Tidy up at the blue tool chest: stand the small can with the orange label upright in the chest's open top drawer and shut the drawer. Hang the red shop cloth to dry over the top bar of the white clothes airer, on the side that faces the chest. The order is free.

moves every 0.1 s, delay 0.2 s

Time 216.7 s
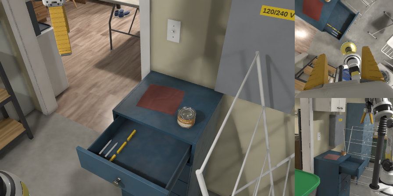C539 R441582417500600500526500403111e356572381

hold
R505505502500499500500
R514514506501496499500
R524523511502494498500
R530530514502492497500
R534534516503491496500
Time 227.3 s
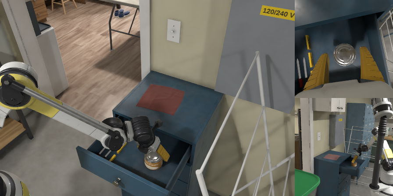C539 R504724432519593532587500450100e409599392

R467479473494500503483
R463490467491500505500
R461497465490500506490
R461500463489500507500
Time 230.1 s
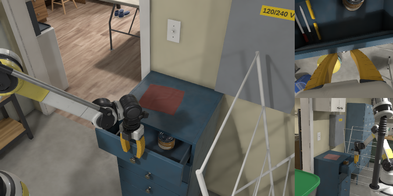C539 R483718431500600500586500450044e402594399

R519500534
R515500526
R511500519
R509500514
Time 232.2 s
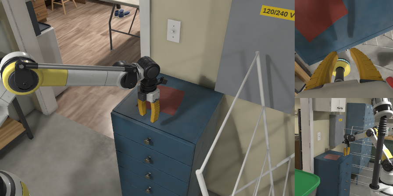C539 R499698463500600500569500428044e406603411

R503498517501518500500
R503499518501518499500
R503499517500518499500
R503499517500518500500
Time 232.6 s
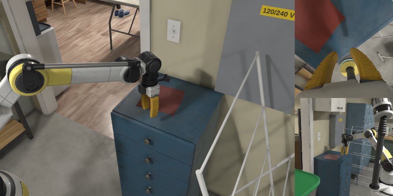C539 R500697469500600499550500414044e408607415

R503498517500518500500
R503498517500518500500
R503499517501517500500
R503499517501518499500
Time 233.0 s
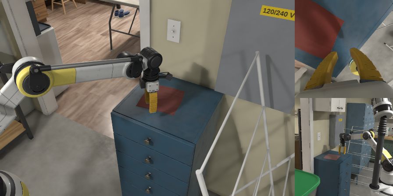C539 R501697477500600499522499402044e410612419

R503499516500518499500
R502498517500517500500
R503499517501517500500
R503499516501518500500
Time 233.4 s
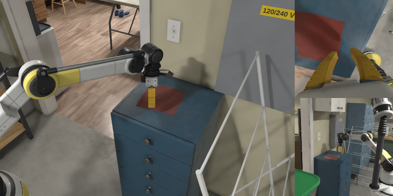C539 R502696485500600499495499400044e411618422

R503498516500517500500
R502499513500513500500
R502500509500509499500
R501499504
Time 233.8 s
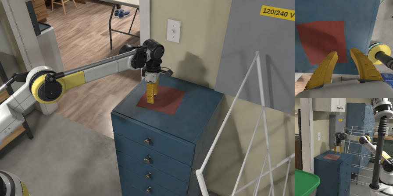C539 R503695491500600500472500404044e414627427

R500500502
R500500500501500500500
hold
hold
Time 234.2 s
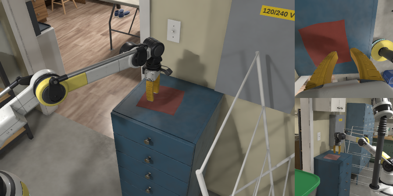C539 R504695494500600499462500408044e414630428

R504512501
R509524502
R511533502
R510534501500501500500
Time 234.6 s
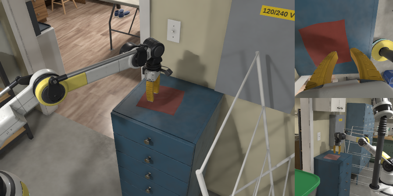C539 R504695494500600500462500408044e415631428

R506529500
R503522500500500500495
R499511501
R499506501500500500490
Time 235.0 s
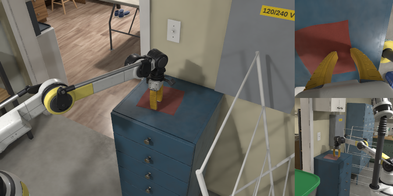C539 R509710495500600500461500408044e418641429

R499506502
R499506502500500500490
R498507502
hold
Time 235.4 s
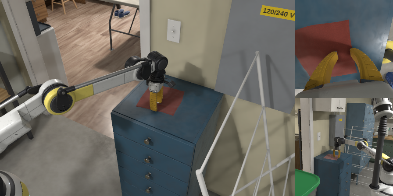C539 R508711495500600500461500408043e418641430

R498507502
hold
R499507502500500500490
R498507502500500500490
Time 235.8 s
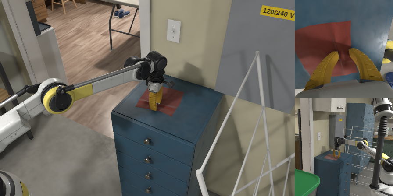C539 R508712495500600500461500408035e418640430

R498507502500500500490
R499507502500500501490
R499507502500500501490
R499506502500500500491
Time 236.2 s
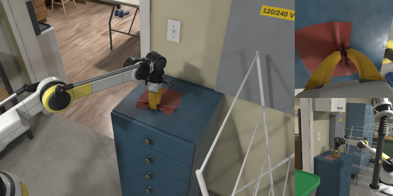C539 R507712495501600500461501408017e417639430

R499505502500500500495
R499505502500500500495
R500505501500500500495
hold
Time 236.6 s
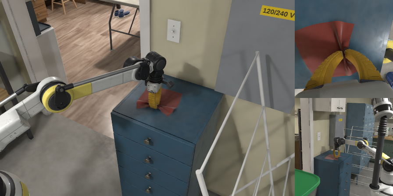C539 R507712495500600500461500408007e417639430

R500505501
hold
hold
R500502501500500500490
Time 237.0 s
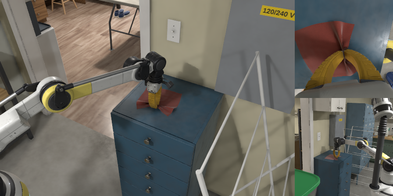C539 R507712495500600500461500408002e417639430

R500499501
R500498501
R500498501
R500498500
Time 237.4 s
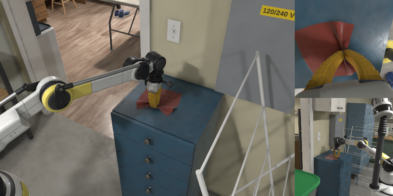C539 R507712495500600500461500408000e417638430

R500495500
R499485498
R497475496499499500500
R496465491499497500500
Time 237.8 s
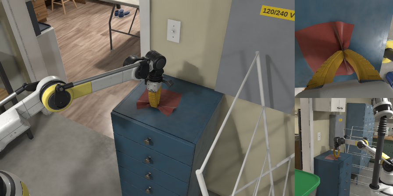C539 R507711496500600500461500408000e417638430

R496460487498494500500
R499459480497491499500
R501461475496488498500
R503467471495486498500
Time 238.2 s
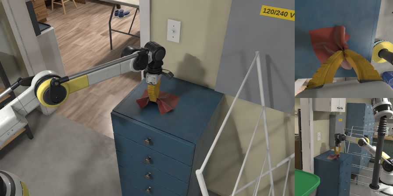C539 R505697492500600499465499406000e415630428

R505473469495485499500
R507478469495484499500
R507482470494483498500
R506483470494483498500
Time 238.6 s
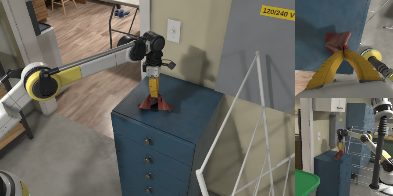C539 R506684482503600494482494402000e412618422

R506484470494484498500
R507484469494484498500
R507484471495484498500
R507484471495484498500
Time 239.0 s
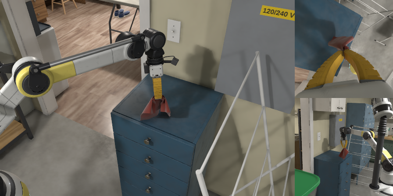C539 R509675467509599487509486401000e409610417

R507485470494484498500
R506485471494484498500
R506485473495486498500
R505488478496489499500
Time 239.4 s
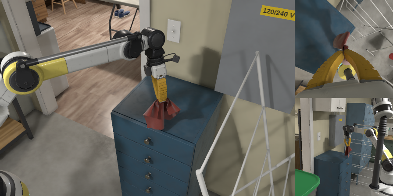C539 R512669456514597483529479407000e405603411

R504492485497492499500
R502496493498495499500
hold
R500500500
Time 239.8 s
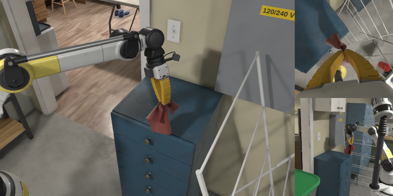C539 R514663445520596480547473416000e402598407

hold
hold
hold
hold
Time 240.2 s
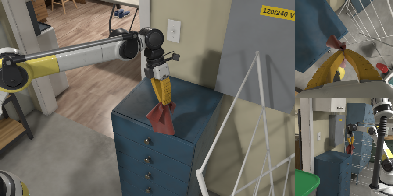C539 R514662444521596480548472417000e402597406

hold
hold
hold
R500499500
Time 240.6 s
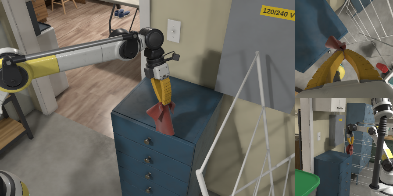C539 R514662444521596480548472417000e402597406

R500495500e500495500
R500490500e500490500
R500486500e500485500
R500482500e500482500
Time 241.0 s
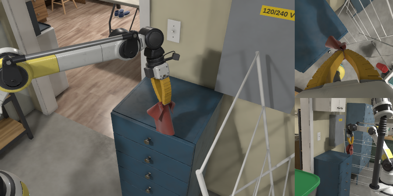C539 R514662444521596480548472417000e402596406

R500477500e500480500
R500474500e500479500
R500476500e500479500
R500479500e500478500
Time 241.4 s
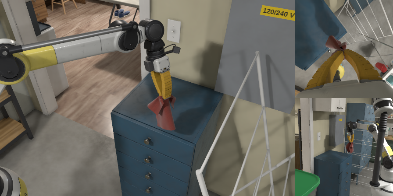C539 R514653444521596479548472417000e402589406

R500480500e500479500
R500479500e500479500
R500479500e500480500
R500480500e500480500
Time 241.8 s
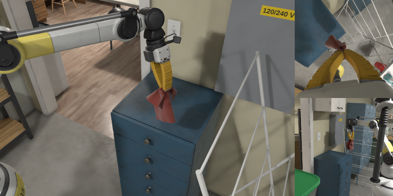C539 R514645444521596480548472417000e402580406

R500480500e500479500
R500480500e500479500
R500479500e500479500
R500479500e500479500
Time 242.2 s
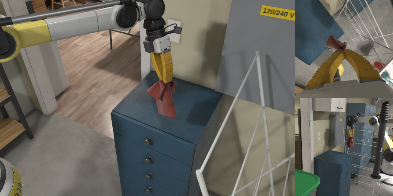C539 R514635444521596480548472417000e402571406

R500480500e500479500
R500480500e500479500
R500479500e500479500
R500478500e500479500
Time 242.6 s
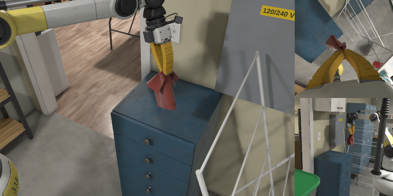C539 R514627444521596480548472417000e402562406

R500479500e500479500
R500479500e500479500
R500479500e500479500
R500480500e500480500
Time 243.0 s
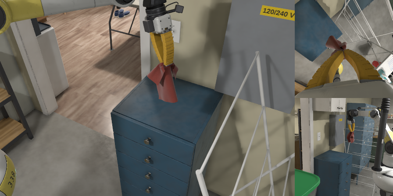C539 R514617444521596480548472417000e402553406

R500481500e500480500
R500480500e500480500
R500481500e500480500
R500485500e500480500
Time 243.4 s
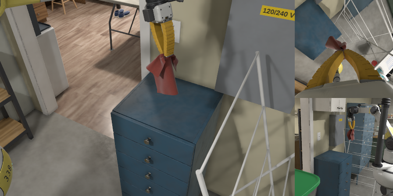C539 R514608444521596480548472417000e402544406

R500491500e500484500
R500495500e500492500
hold
hold
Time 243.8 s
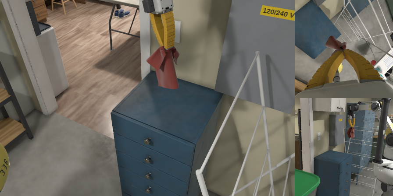C539 R514602444521596480548472417000e402536406

hold
hold
hold
R500500500
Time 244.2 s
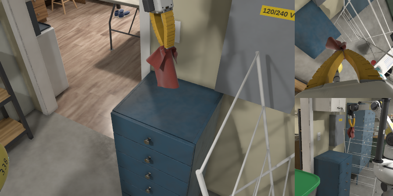C539 R514601444521596480548472417000e402536406

hold
hold
hold
hold
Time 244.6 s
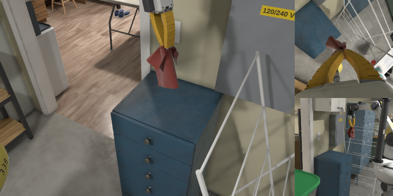C539 R514601444521596480548472417000e402536406

hold
hold
hold
hold
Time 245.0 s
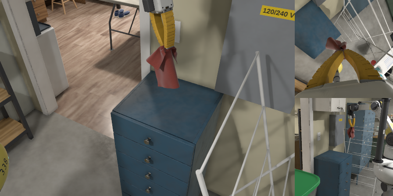C539 R514601444521596480548472417000e402536406

hold
hold
hold
hold
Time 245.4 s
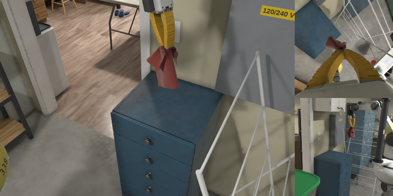C539 R514601444521596480548472417000e402536406

hold
hold
hold
hold
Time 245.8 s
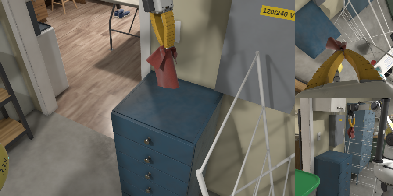C539 R514601444521596480548472417000e402536406

hold
hold
hold
hold
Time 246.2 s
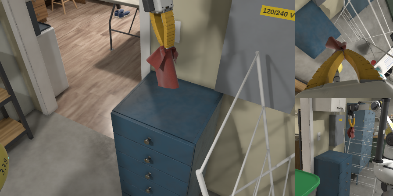C539 R514601444521596480548472417000e402536406

hold
hold
hold
hold
hold
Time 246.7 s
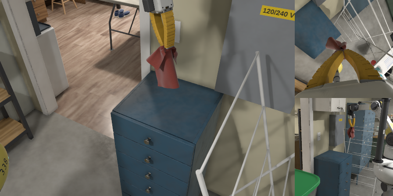C539 R514601444521596480548472417000e402536406

hold
hold
hold
hold
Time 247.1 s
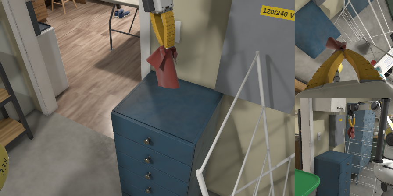C539 R514601444521596480548472417000e402536406

hold
hold
hold
hold
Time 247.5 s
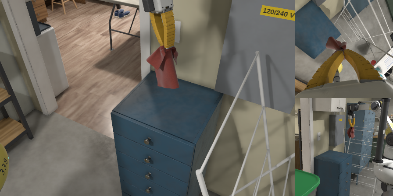C539 R514601444521596480548472417000e402536406

hold
hold
hold
R502500487499497500500
R504499473498493499500
